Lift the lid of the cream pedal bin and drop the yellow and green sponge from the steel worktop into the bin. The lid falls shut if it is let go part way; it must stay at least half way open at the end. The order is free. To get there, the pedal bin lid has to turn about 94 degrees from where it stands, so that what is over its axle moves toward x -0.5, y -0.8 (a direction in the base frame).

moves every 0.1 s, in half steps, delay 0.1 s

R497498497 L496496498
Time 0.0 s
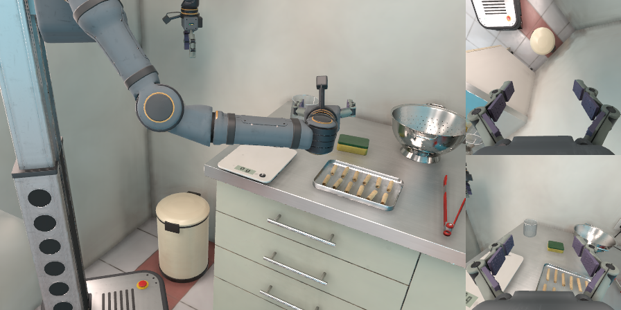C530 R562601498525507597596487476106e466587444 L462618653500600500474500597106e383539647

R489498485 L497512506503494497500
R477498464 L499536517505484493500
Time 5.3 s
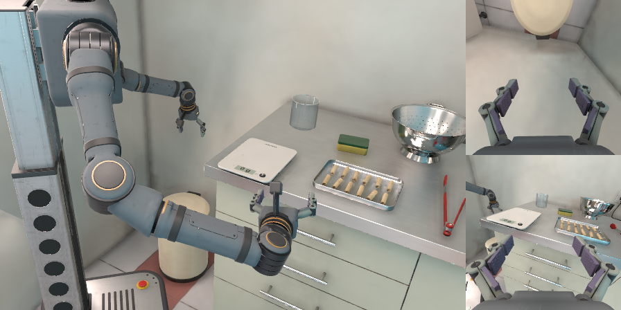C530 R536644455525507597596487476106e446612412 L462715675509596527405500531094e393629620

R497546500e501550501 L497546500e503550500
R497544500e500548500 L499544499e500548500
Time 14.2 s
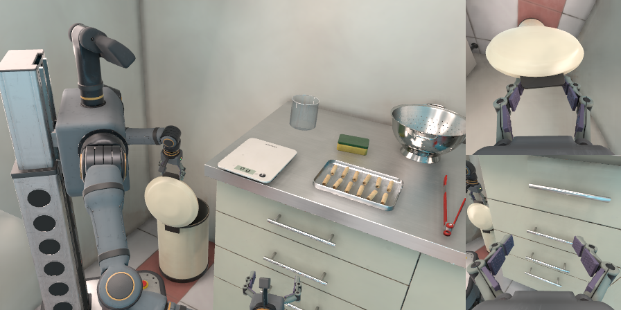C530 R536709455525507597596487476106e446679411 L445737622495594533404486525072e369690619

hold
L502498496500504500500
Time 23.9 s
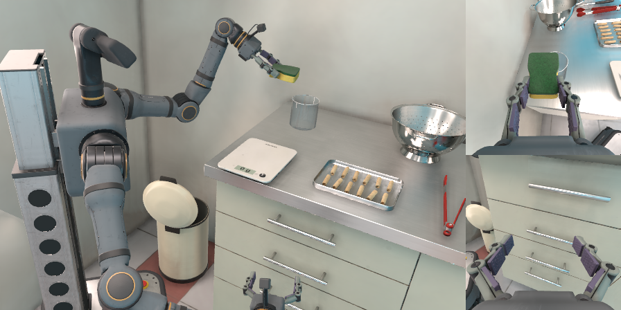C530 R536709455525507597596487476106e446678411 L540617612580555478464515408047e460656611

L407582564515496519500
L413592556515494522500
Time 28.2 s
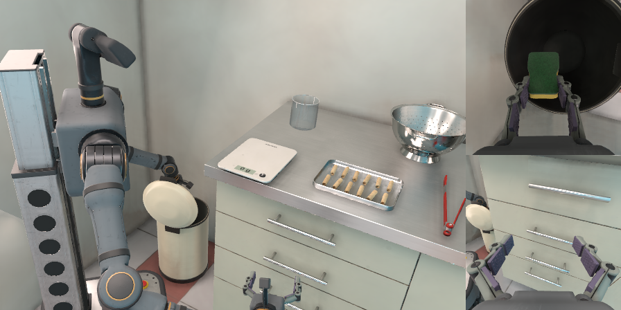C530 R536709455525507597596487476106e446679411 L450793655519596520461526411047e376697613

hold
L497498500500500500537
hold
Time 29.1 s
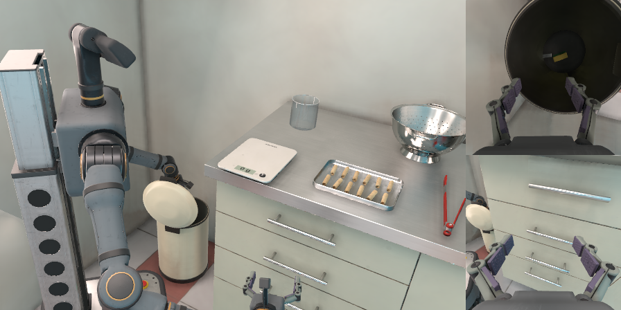C530 R536709455525507597596487476106e446679411 L450793655519596520461526411084e376697613

L503496500
L513478505
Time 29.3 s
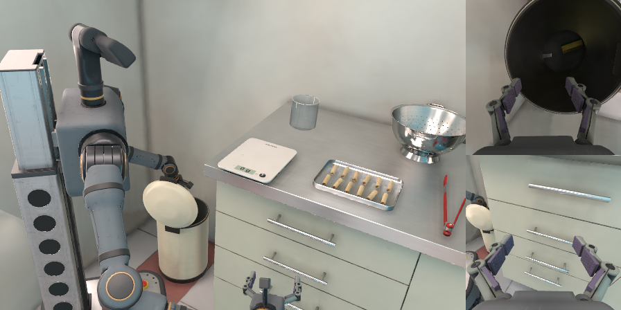C530 R536709455525507597596487476106e446679411 L450793655519596520461526411084e376697613

L525454507
L541428511
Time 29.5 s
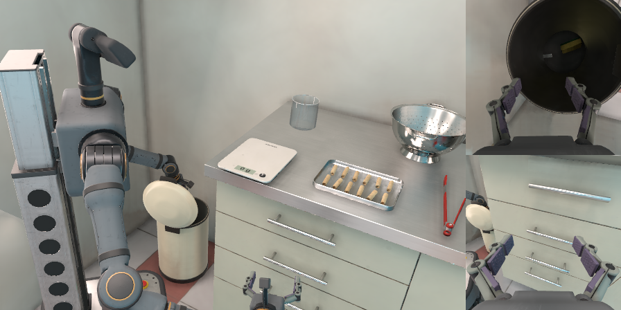C530 R536709455525507597596487476106e446679411 L451791655519596520462526411084e376697613

L548412513
L553404516
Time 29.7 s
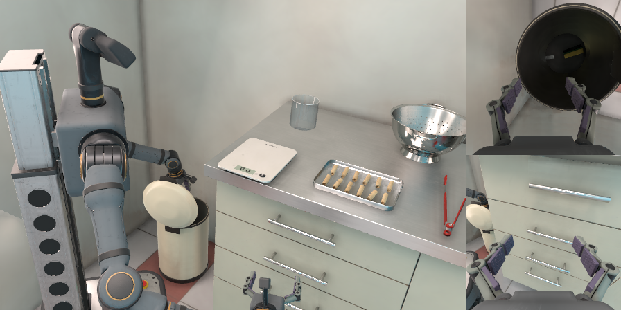C530 R536709455525507597596487476106e446679411 L455785656519596520461526411084e376695616

L552404515
L546418512
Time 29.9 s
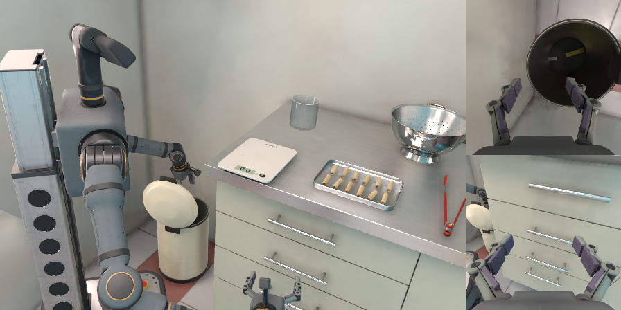C530 R536709455525507597596487476106e446679411 L460776658519596520461526412084e377693620

L535438508
L521464505
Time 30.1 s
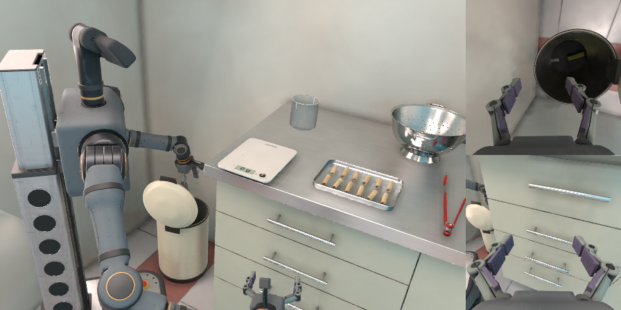C530 R536709455525507597596487476106e446679411 L464769659519596520461526411084e378691623

hold
L501494501
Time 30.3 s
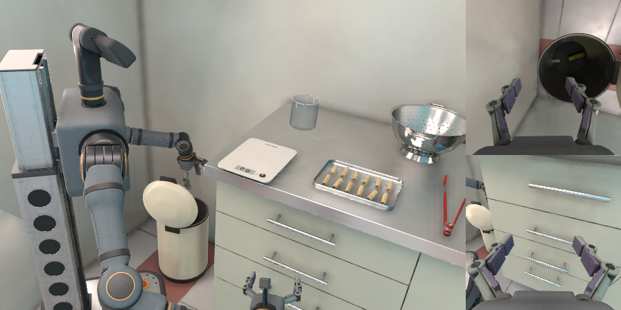C530 R536709455525507597596487476106e446679411 L466766659519596520461526411084e380690624

hold
hold
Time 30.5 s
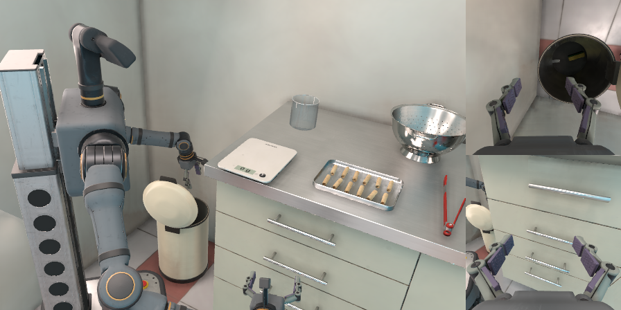C530 R536709455525507597596487476106e446679411 L466766659519596520461526411084e380690624

hold
hold
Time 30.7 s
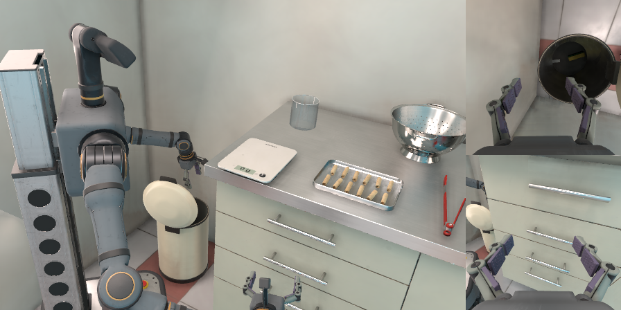C530 R536709455525507597596487476106e446679411 L466765659519596520461526411084e380690625

hold
hold
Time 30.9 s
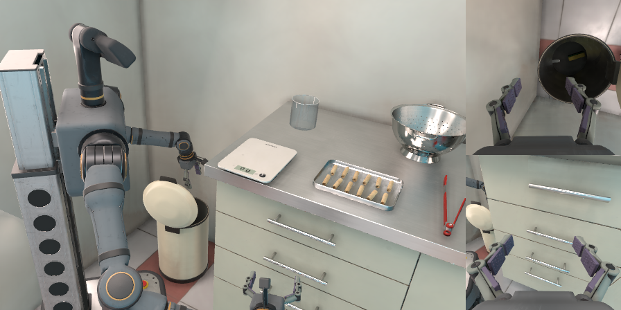C530 R536709455525507597596487476106e446679411 L466765659519596520461526411084e380690625

hold
hold
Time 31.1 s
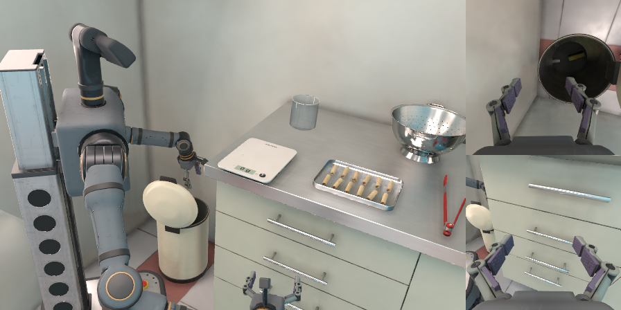C530 R536709455525507597596487476106e446679411 L466766659519596520461526411084e380690625

done
